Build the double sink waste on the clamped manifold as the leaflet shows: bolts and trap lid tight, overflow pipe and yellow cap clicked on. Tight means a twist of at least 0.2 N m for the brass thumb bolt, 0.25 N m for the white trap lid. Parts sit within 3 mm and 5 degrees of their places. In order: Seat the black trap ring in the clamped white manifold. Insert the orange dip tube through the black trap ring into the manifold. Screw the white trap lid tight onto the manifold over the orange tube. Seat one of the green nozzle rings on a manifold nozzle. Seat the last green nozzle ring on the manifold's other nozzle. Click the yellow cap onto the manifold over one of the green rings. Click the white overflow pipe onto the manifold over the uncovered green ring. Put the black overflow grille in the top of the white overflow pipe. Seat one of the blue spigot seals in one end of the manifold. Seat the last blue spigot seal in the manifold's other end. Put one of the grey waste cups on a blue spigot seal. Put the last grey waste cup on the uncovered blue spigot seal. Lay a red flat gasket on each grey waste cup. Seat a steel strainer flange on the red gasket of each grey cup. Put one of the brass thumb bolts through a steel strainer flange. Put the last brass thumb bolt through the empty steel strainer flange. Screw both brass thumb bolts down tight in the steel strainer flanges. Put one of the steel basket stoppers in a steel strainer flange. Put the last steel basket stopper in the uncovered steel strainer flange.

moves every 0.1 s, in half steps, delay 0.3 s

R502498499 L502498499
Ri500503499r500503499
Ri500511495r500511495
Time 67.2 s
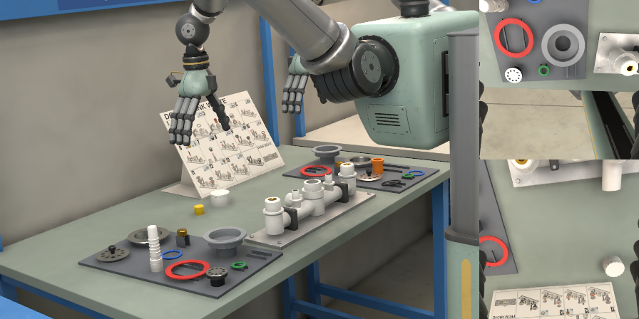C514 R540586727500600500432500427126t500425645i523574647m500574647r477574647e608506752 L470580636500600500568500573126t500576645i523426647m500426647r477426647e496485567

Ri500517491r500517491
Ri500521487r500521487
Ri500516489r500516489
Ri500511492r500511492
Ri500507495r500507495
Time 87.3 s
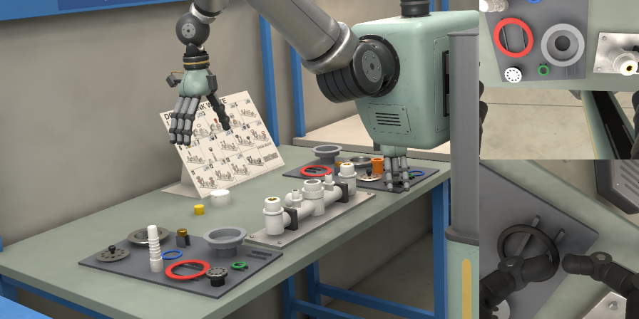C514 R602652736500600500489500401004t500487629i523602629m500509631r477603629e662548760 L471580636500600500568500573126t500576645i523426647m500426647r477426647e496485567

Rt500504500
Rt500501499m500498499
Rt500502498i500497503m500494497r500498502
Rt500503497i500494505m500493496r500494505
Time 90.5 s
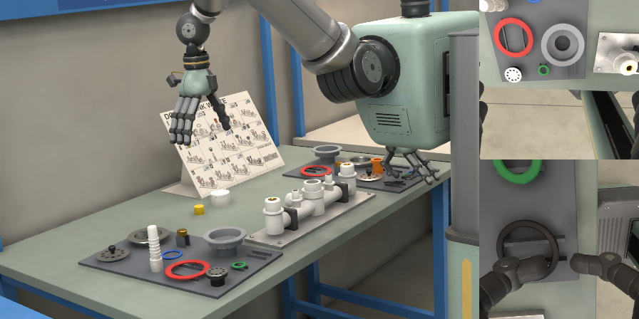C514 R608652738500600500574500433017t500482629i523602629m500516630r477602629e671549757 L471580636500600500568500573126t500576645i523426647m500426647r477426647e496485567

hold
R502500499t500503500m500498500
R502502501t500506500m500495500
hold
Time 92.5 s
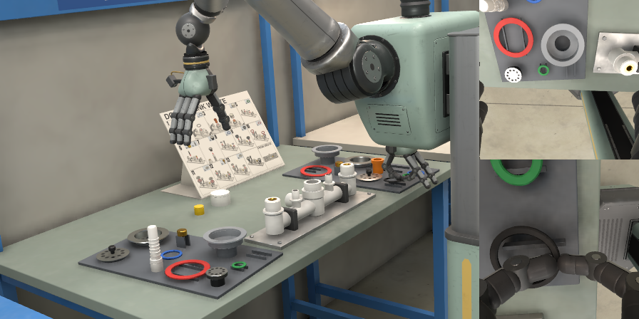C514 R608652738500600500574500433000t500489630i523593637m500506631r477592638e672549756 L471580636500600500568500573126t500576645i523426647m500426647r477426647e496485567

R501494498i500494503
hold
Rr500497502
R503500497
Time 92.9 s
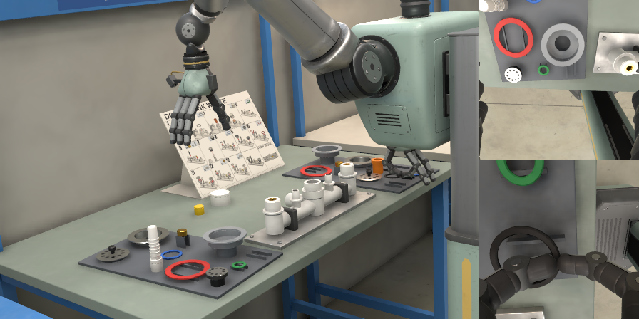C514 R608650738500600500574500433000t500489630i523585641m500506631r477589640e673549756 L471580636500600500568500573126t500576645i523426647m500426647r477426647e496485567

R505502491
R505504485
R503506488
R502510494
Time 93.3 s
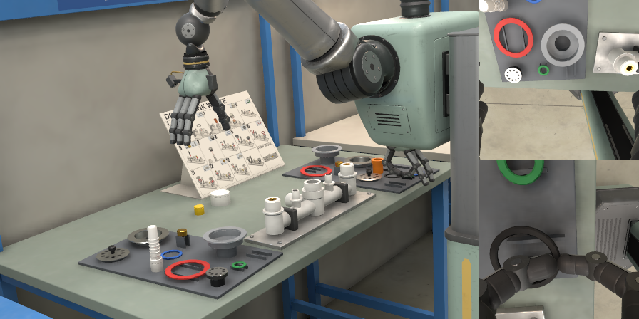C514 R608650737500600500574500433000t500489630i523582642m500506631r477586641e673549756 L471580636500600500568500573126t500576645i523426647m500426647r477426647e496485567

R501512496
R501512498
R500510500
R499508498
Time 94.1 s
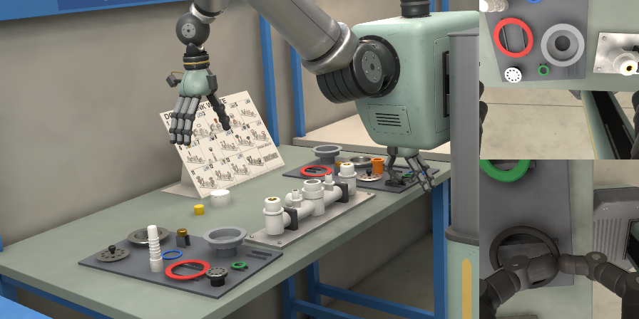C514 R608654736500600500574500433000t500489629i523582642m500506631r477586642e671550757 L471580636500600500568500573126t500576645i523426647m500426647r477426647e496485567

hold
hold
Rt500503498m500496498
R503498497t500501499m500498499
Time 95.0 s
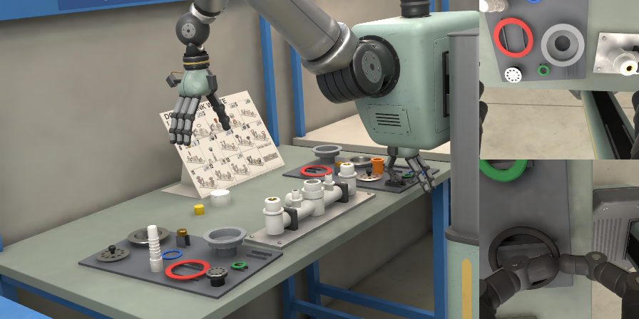C514 R608654736500600500574500433000t500489629i523582642m500507631r477586642e671550756 L471580636500600500568500573126t500576645i523426647m500426647r477426647e496485567

Rt500493500i500512493m500508500r500511493
Ri500511492m500507500r500511492
Rt500497500i500510493r500509493
Ri500508494r500506495
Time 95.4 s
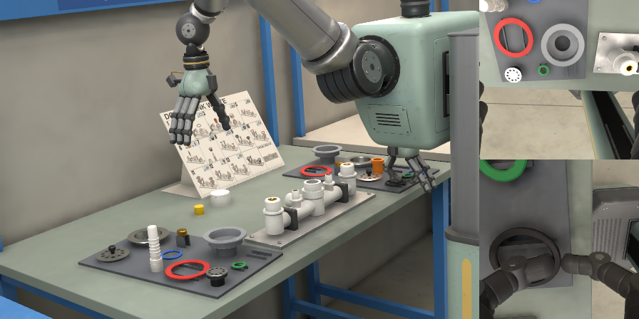C514 R608654736500600500574500433007t500486629i523588640m500511631r477590639e671550756 L471580636500600500568500573126t500576645i523426647m500426647r477426647e496485567

hold
Ri500503498r500502498
R501498498
Ri500501499r500501499
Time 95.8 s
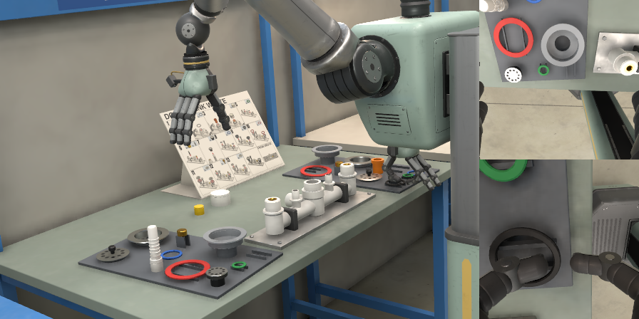C514 R608654736500600500574500433017t500482629i523601631m500517631r477601631e671550756 L471580636500600500568500573126t500576645i523426647m500426647r477426647e496485567

hold
R500496500
R500494500
R500492500
R501484498
R501474496
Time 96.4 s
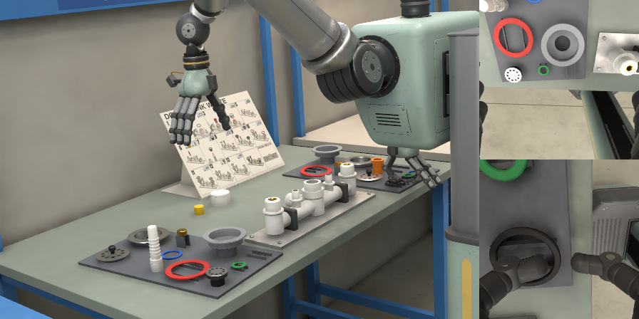C514 R608654736500600500574500433017t500482629i523602629m500517631r477602629e671550756 L471580636500600500568500573126t500576645i523426647m500426647r477426647e496485567

R502462499
R502456499
R502470499
R501488498
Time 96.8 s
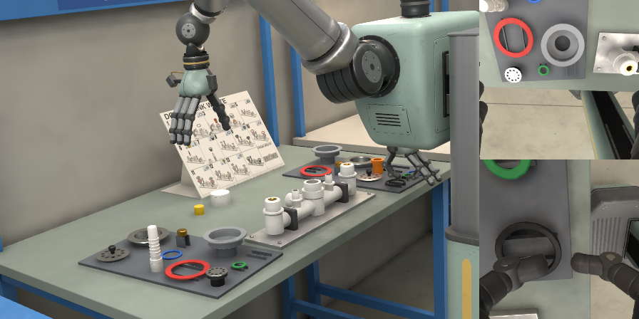C514 R608650736500600500574500433017t500482629i523602629m500517631r477602629e673549755 L471580636500600500568500573126t500576645i523426647m500426647r477426647e496485567

hold
hold
Rt500499500
Rt500493506m500506506
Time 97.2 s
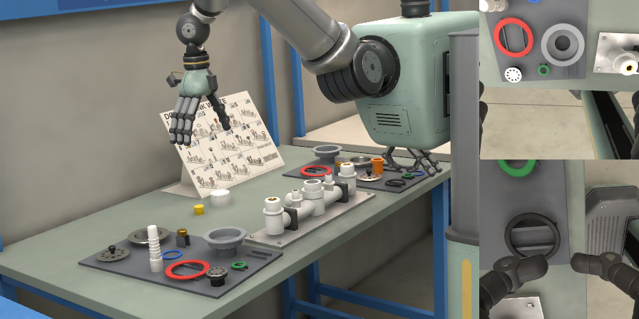C514 R608644736500600500574500433017t500482629i523602629m500517631r477602629e674548755 L471580636500600500568500573126t500576645i523426647m500426647r477426647e496485567

Rt500478515m500524515
Rt500457517m500544516
Rt500454511m500548509
Rt500462502m500534501
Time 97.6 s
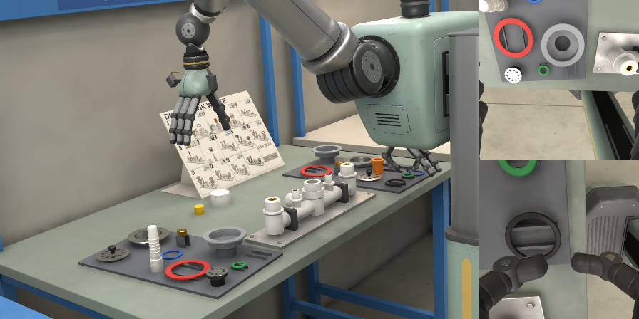C514 R608644736500600500574500433024t500479633i523602629m500520635r477602629e674548755 L471580636500600500568500573126t500576645i523426647m500426647r477426647e496485567

Rt500478497m500517498
Rt500489497
hold
R501498498500502500500t500500499m500499499
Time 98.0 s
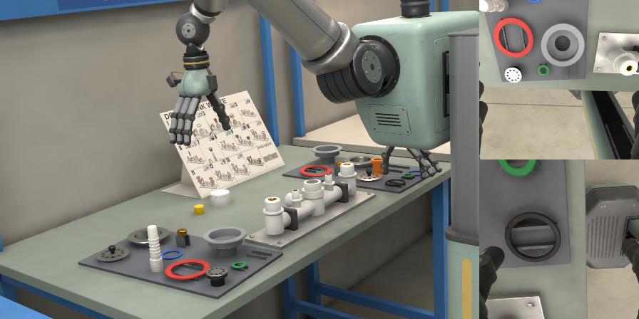C514 R608644736500600500574500433122t500431647i523602629m500571648r477602629e674548755 L471580636500600500568500573126t500576645i523426647m500426647r477426647e496485567

R498496499500516500500t500505500m500495500
R497494503500532500500t500508500m500492500
R494494507500546500500t500510500m500490500
R491494508500560500500t500510500m500489500
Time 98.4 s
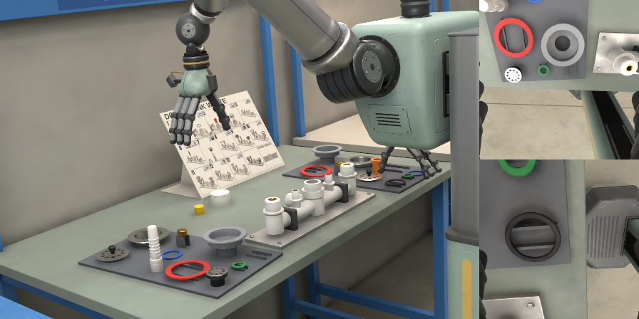C514 R608644736500600500573500431126t500426645i523602629m500573647r477602629e674548755 L471580636500600500568500573126t500576645i523426647m500426647r477426647e496485567

R491492508500566500500t500508500m500489500
R489492509500570500500t500507500m500490500
R489492507500570500500t500506500m500489500
R491492508500564500500t500506499m500489499
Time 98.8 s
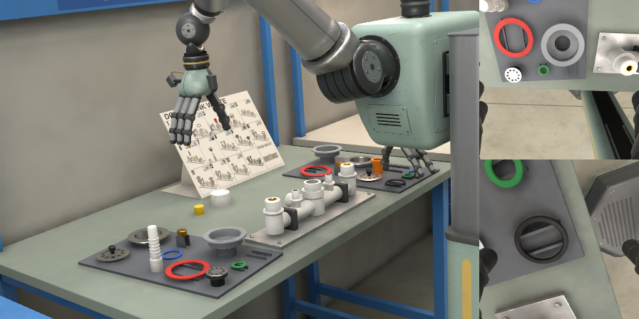C514 R606643738500600500541500409105t500437646i523602629m500560647r477602629e672548756 L471580636500600500568500573126t500576645i523426647m500426647r477426647e496485567

R494494507502552501500t500507499m500496500
R496496505502540501500t500508499m500496500
R498496501500522500500t500508500m500497500
Rt500498500m500496500
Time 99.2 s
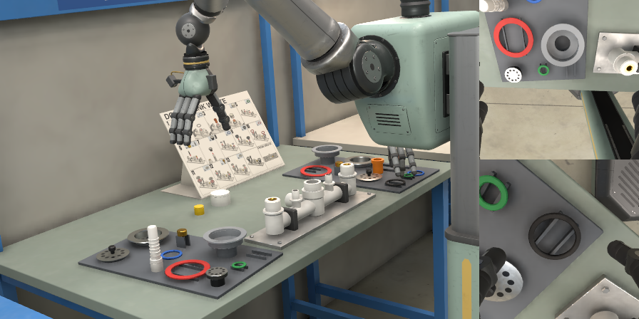C514 R604642740500600500488500401084t500445645i523602629m500547646r477602629e671548756 L471580636500600500568500573126t500576645i523426647m500426647r477426647e496485567

R501498498500500500500t500501500i500497503m500490499r500497503
Ri500501500m500499500r500501500
R501500498500502500500t500505500
R501508498500512500500t500505500
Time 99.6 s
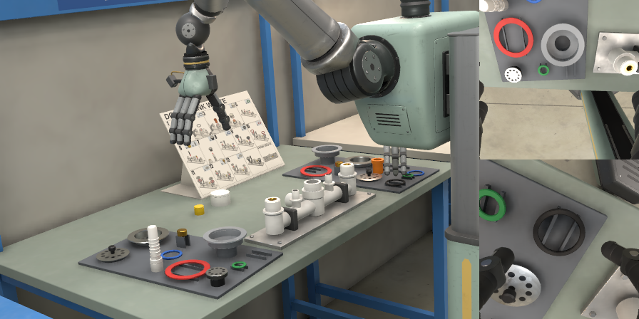C514 R604641740500600500478500402077t500449645i523602629m500544647r477602629e671548757 L471580636500600500568500573126t500576645i523426647m500426647r477426647e496485567

R501518498500520500500m500502500
R501532498500516500500
R500542500500510500500e485502510
R500536500e486502506
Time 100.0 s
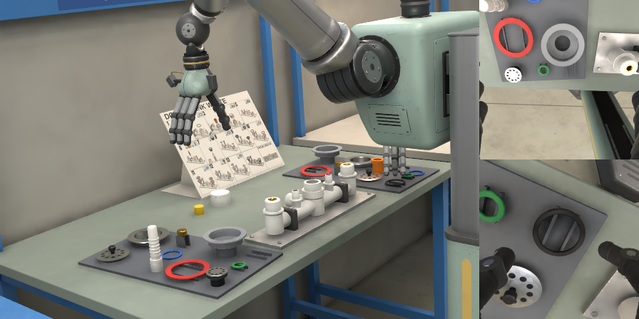C514 R604643740500600500473500404073t500453645i523602630m500543647r477602630e670548757 L471580636500600500568500573126t500576645i523426647m500426647r477426647e496485567

R500524500
R502512499
hold
hold
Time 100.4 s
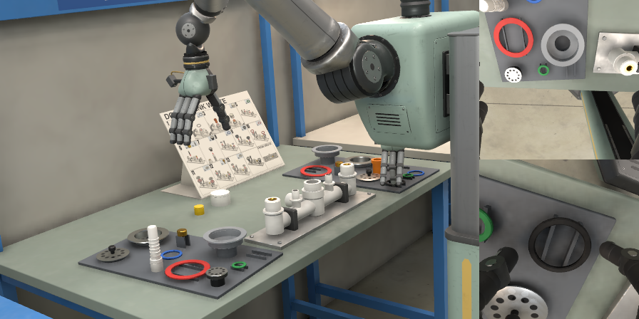C514 R603651741500600500466500406072t500454645i523602630m500543646r477602630e667549758 L471580636500600500568500573126t500576645i523426647m500426647r477426647e496485567

hold
R499500496t500501500m500498500
R498502493t500504500m500495500
hold
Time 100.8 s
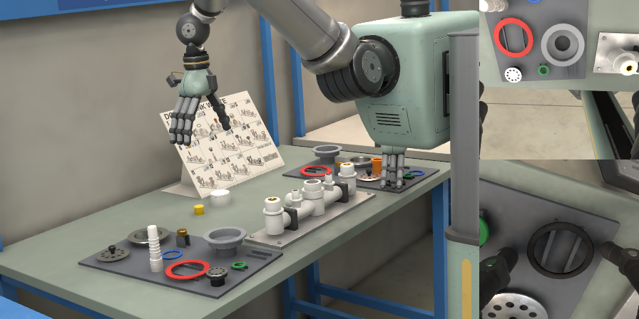C514 R603652741500600500466500406072t500454645i523602630m500543646r477602630e668549758 L471580636500600500568500573126t500576645i523426647m500426647r477426647e496485567

Rt500504500m500495500
Rt500505500
Rt500505500
Rt500503500i500500499m500495500r500500499
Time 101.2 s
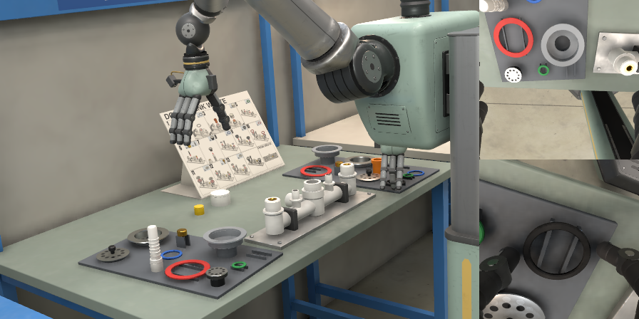C514 R603652740500600500466500406063t500457645i523602630m500538646r477602630e667550758 L471580636500600500568500573126t500576645i523426647m500426647r477426647e496485567

Rt500501500i500501499m500499500r500501499
Rt500502500m500497500
Ri500504496m500501500r500504496
R501494498i500503497r500503497
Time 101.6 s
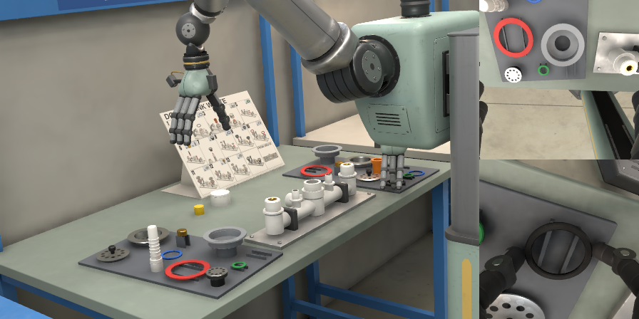C514 R603652740500600500466500406058t500461645i523600632m500536647r477600631e667550758 L471580636500600500568500573126t500576645i523426647m500426647r477426647e496485567

R501490498i500503497r500503497
R501484498i500502498
R501480498
R501478498
R501478498
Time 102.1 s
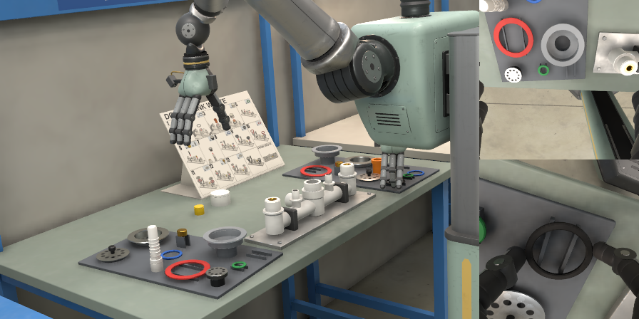C514 R603650740500600500466500406058t500462645i523600632m500537647r477600631e667549758 L471580636500600500568500573126t500576645i523426647m500426647r477426647e496485567

R501484498
Rt500501499
hold
hold
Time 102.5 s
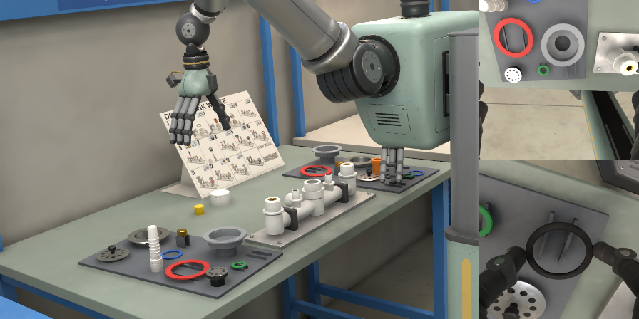C514 R603646740500600500466500406058t500462645i523599632m500537647r477600631e668548758 L471580636500600500568500573126t500576645i523426647m500426647r477426647e496485567

R498478499m500499500
R492456500
R477436501500496500500t500501500
R455422503500494500500e456458516
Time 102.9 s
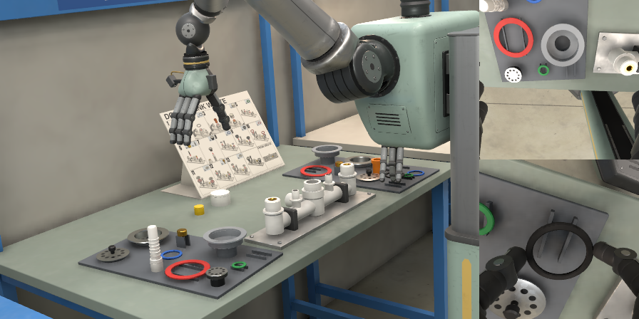C514 R603644740500600500466500406057t500462644i523599632m500537647r477600631e668548758 L471580636500600500568500573126t500576645i523426647m500426647r477426647e496485567

R435424500501492498500e430436525
R421432493501490498500t500500501m500498500e408418523
R414442487500488500500e400422514
R410450481500486500500e398430507
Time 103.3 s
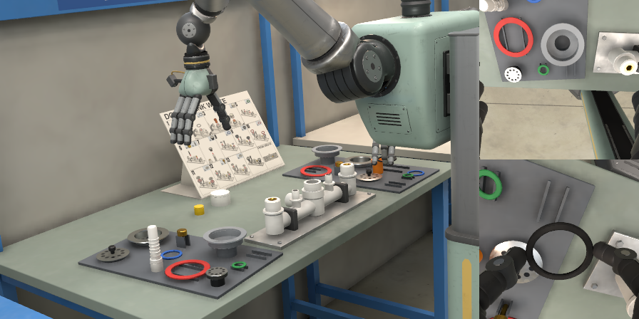C514 R593629741500600500470500405057t500462644i523599632m500537647r477600631e660539761 L471580636500600500568500573126t500576645i523426647m500426647r477426647e496485567

R410464473500486500500e390434497
R408470464500484500500t500501500e390444490
R407472454499484502500e391460487
R414476445499484502500e399474482
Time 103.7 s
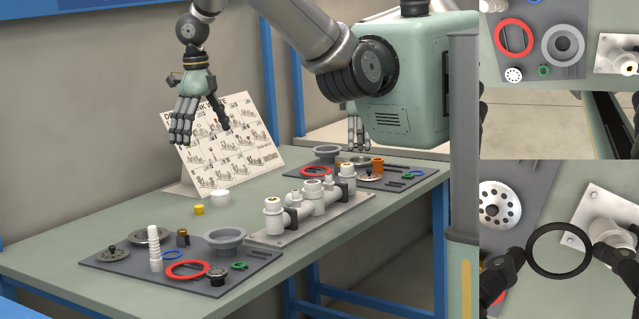C514 R574619737500600500480500402057t500461645i523599632m500536647r477600631e638523762 L470580636500600500568500573126t500576645i523426647m500426647r477426647e496485567

R421486435500482500500e396480477
R429496425500484500500e398488472
R433502416499484502500e400494466
R439506409499484502500e403498461
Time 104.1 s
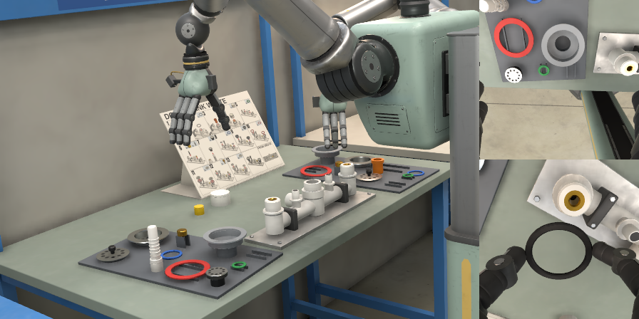C514 R554614725501600500493500400057t500461645i523599632m500536647r477600631e614515758 L470580636500600500568500573126t500576645i523426647m500426647r477426647e496485567

R451514404499484502500e404504457
R462522403499486502500
R476536413499488502500t500502499
R487548431500490500500
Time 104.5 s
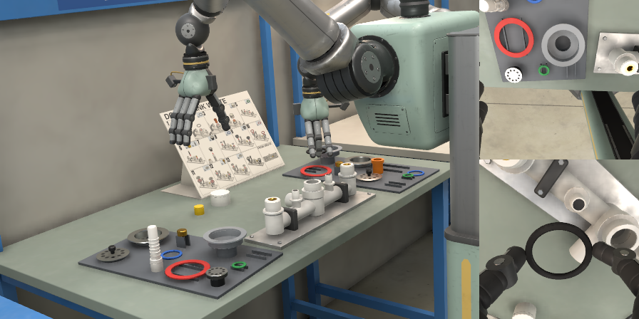C514 R540616706500600501505501400057t500461645i523599632m500536647r477600631e592514749 L470580636500600500568500573126t500576645i523426647m500426647r477426647e496485567

R495548459
R500540485
R502522499
Rt500501500
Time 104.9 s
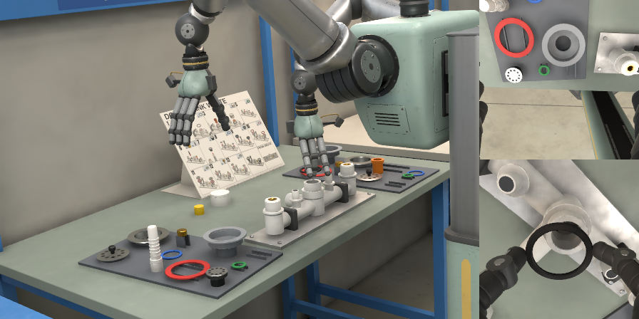C514 R536625691501600501512501401057t500462645i523599632m500537647r477600631e577521742 L470580636500600500568500573126t500576645i523426647m500426647r477426647e496485567

hold
hold
hold
hold
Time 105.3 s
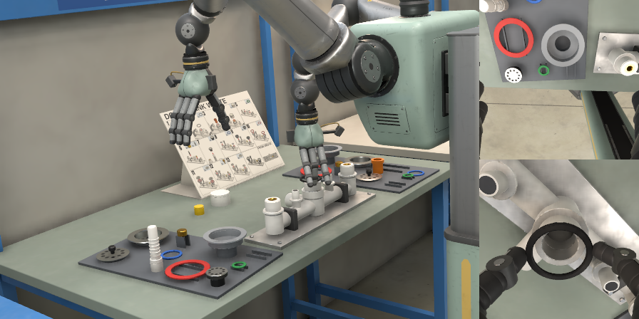C514 R536628690500600501511501401057t500462645i523599632m500537647r477600631e576523742 L470580636500600500568500573126t500576645i523426647m500426647r477426647e496485567

R504500501
R506500502
Rt500500501
hold
hold
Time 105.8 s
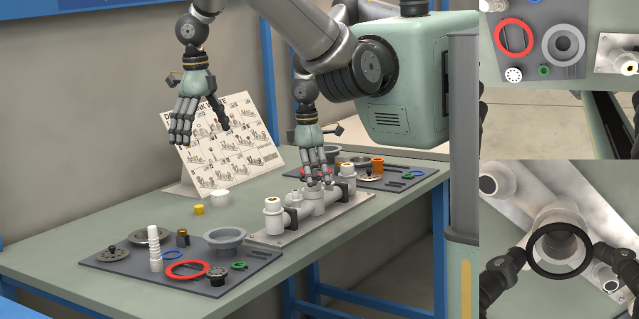C514 R536629691500600501511501401057t500462645i523599632m500537647r477600631e576523742 L470580636500600500568500573126t500576645i523426647m500426647r477426647e496485567

R504500499t500501500
R505504497
R507504498
R506504500
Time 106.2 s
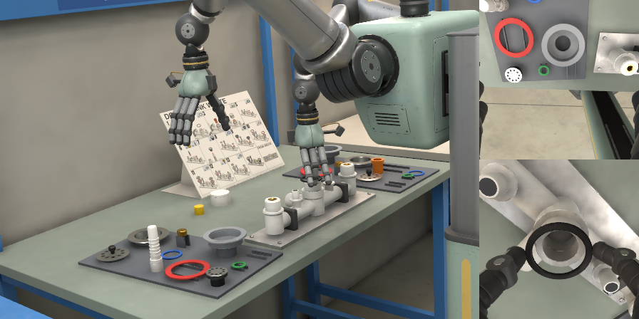C514 R536629691500600501511501401057t500461645i523599632m500537647r477600631e576523742 L470580636500600500568500573126t500576645i523426647m500426647r477426647e496485567

hold
hold
hold
R502500501t500501499
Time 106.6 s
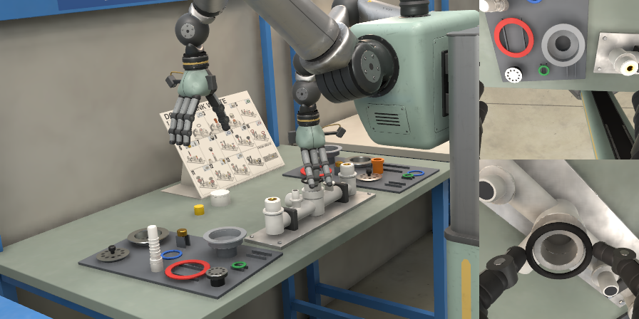C514 R537630690500600501511500401057t500462645i523599632m500537647r477600631e576524742 L470580636500600500568500573126t500576645i523426647m500426647r477426647e496485567

hold
R501502498
R501502498m500498499
R502502499
R504502499
Rm500499500
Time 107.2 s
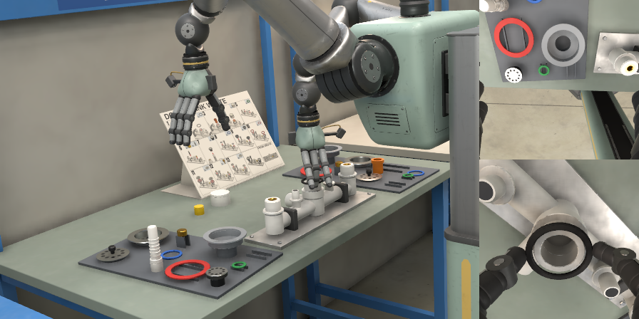C514 R536630690500600501512500401057t500462645i523599632m500537647r477600631e575524742 L470580636500600500568500573126t500576645i523426647m500426647r477426647e496485567

hold
hold
R502504501t500501500
R502510499
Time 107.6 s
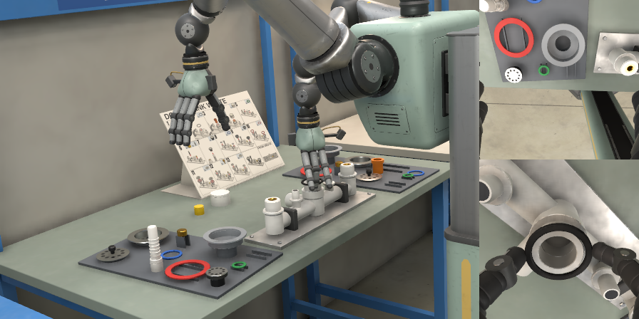C514 R537631690500600501511501401057t500462645i523599632m500536646r477600631e575524742 L470580636500600500568500573126t500576645i523426647m500426647r477426647e496485567

R504514499
R504516499
R502514499m500500501
R502512501m500501500
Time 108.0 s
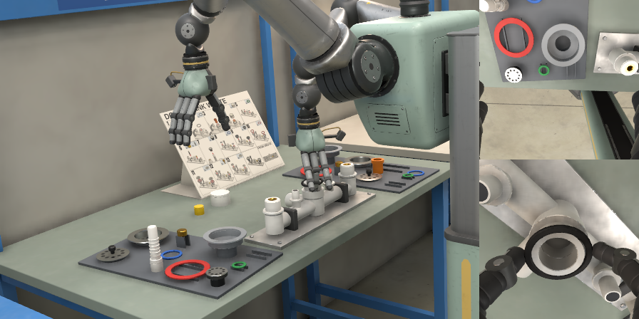C514 R537632690500600501511501401057t500462645i523599632m500536646r477600631e575526742 L470580636500600500568500573126t500576645i523426647m500426647r477426647e496485567

Rt500500501m500501500e500500500
hold
hold
hold
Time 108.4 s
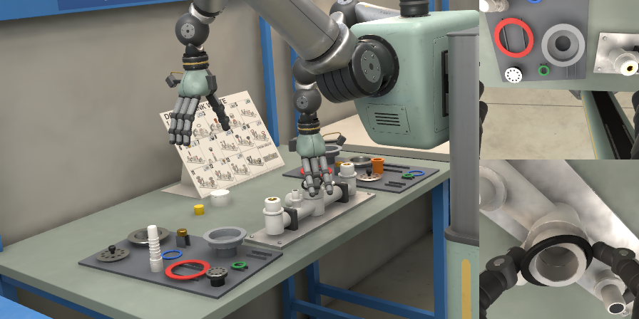C514 R537635690500600501511501401056t500462645i523599632m500536647r477600631e574527742 L470580636500600500568500573126t500576645i523426647m500426647r477426647e496485567

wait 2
Rt500501499
R504502499
hold
R502500499
hold
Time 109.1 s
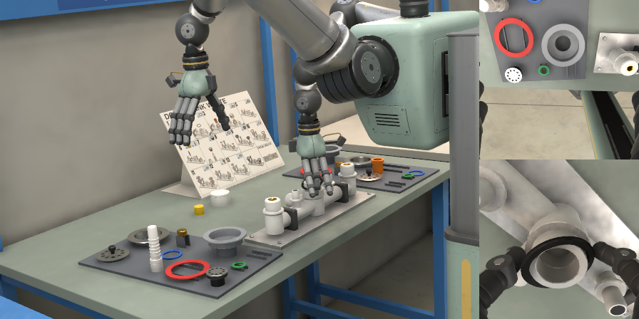C514 R537636690500600501511501401058t500461645i523599632m500537646r477600631e574527741 L470580636500600500568500573126t500576645i523426647m500426647r477426647e496485567

hold
R502498499t500497500m500504500
R502496499t500493500m500507500
R504494499t500490500m500509500
R504490499
R502470501t500496500
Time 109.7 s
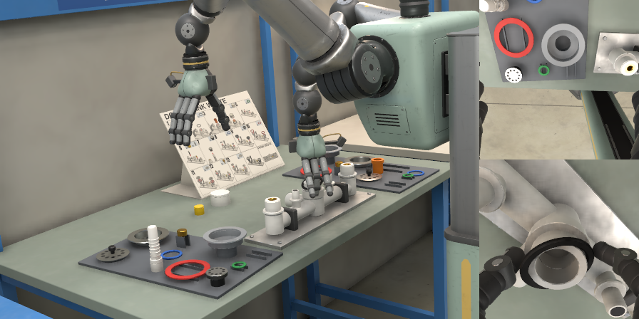C514 R537636690500600501512501401063t500459645i523599632m500540647r477600631e574527741 L470580636500600500568500573126t500576645i523426647m500426647r477426647e496485567

R501450502
R501448502
R504456501
R504474501
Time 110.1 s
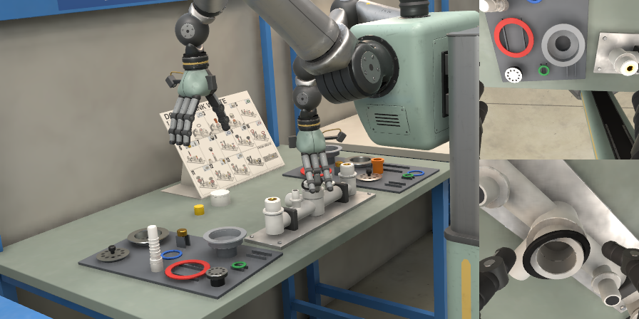C514 R537629690500600500512500401076t500452645i523599632m500546646r477601631e576523742 L470580636500600500568500573126t500576645i523426647m500426647r477426647e496485567

hold
R502498501
hold
hold
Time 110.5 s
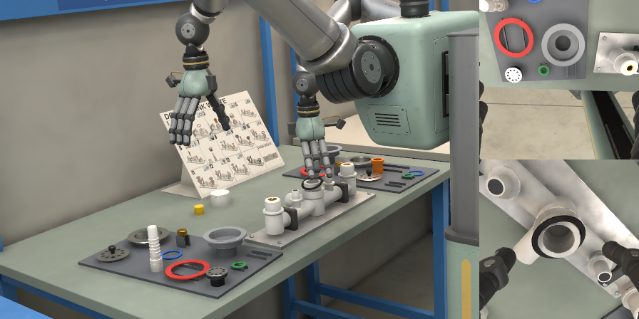C514 R537624690500600501512501401076t500452645i523599632m500546646r477601631e578520742 L470580636500600500568500573126t500576645i523426647m500426647r477426647e496485567

hold
R502496499499516502500t500504500m500496500r500502498e502498501
R502494499499536502500t500508500m500493500
R502494499500552500500t500511500m500490500
R502496501500564500500t500511500m500489500
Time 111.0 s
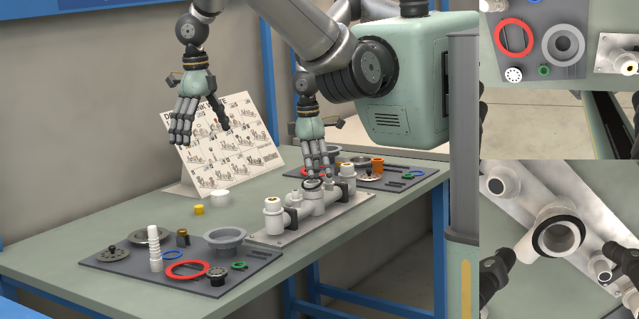C514 R537623690500600501510500400076t500452645i523599632m500546646r477601631e578519742 L470580636500600500568500573126t500576645i523426647m500426647r477426647e496485567

R502500501500570500500t500503500i500502498m500495500r500502498e500510506
R504502501500566500500i500503497m500499500r500503497
R504510501500550500500t500502500m500498500r500503497
R502514499499534502500t500502500m500497500r500503497
